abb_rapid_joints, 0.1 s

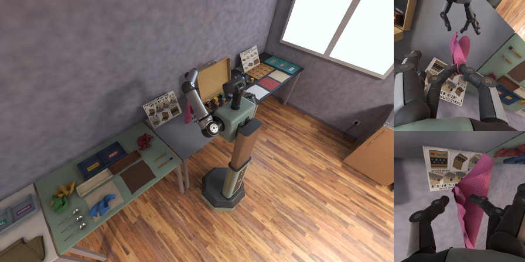R joints 54 43 -113 117 50 -40 -43, 546 -50 238, 85 42 -31, -44 90 0, 39, tips 0 -30 144, 23 103 129, 0 27 146, -23 98 133. L joints 128 -2 -123 71 -70 46 100, 589 -3 473, 0 0 -100, -50 87 0, 0, tips 0 7 144, 23 -78 145, 0 -5 148, -23 -77 145. Torso joints 891. Base. Camera -516 891 1618, 49 -43 -76, -67 -74 -1
T_ROB_R: MoveAbsJ [54.2,43.4,-113.4,117.0,50.1,-40.0,-42.6], vmax, fine, tool0;
T_ROB_R: g_MoveTo 39.3;
T_ROB_R: Set_thumb [0.0,-29.6,144.4];
T_ROB_R: Set_index [23.0,102.8,128.8];
T_ROB_R: Set_middle [0.0,27.4,146.3];
T_ROB_R: Set_ring [-23.0,98.0,133.3];
T_ROB_L: MoveAbsJ [127.5,-2.2,-123.5,70.9,-70.1,46.2,99.7], vmax, fine, tool0;
T_ROB_L: g_MoveTo 0.0;
T_ROB_L: Set_thumb [0.0,6.9,144.5];
T_ROB_L: Set_index [23.0,-77.7,145.1];
T_ROB_L: Set_middle [0.0,-4.6,147.6];
T_ROB_L: Set_ring [-23.0,-77.3,145.0];
Set_torso [891.5];
Set_base [0.0,0.0,0.0];

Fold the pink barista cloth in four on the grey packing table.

T_ROB_R: MoveAbsJ [54.6,41.5,-112.1,114.0,47.3,-40.4,-39.8], vmax, fine, tool0;
T_ROB_R: g_MoveTo 39.8;
T_ROB_R: Set_thumb [0.0,-30.1,144.5];
T_ROB_R: Set_index [23.0,102.8,128.7];
T_ROB_R: Set_middle [0.0,27.8,146.3];
T_ROB_R: Set_ring [-23.0,101.0,131.3];
T_ROB_L: MoveAbsJ [127.6,-2.2,-123.4,71.0,-70.2,46.2,99.9], vmax, fine, tool0;
T_ROB_L: Set_thumb [0.0,-13.2,133.5];
T_ROB_L: Set_index [23.0,-77.3,145.2];
T_ROB_L: Set_middle [0.0,28.6,125.9];
T_ROB_L: Set_ring [-23.0,-78.1,144.9];
